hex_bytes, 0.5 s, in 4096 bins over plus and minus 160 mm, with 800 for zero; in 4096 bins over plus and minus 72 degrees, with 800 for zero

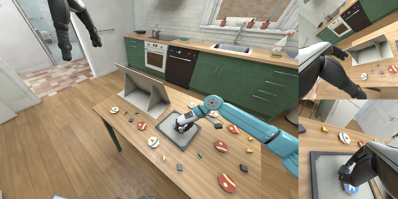R 176 494 298, -1 100 -1, -100 -1 1, 10, tips 15 28 124, 15 62 125, 7 45 62. L -169 72 284, 0 100 0, -19 0 -98, 96, tips 15 12 123, 21 -106 124, 4 -106 125. Base. Camera 541, 0 67 75, 100 0 0

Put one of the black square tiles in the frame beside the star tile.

7EB802819805800806FFF800800800800800800800800800800800800800800800000800800800800800800800800800800800800
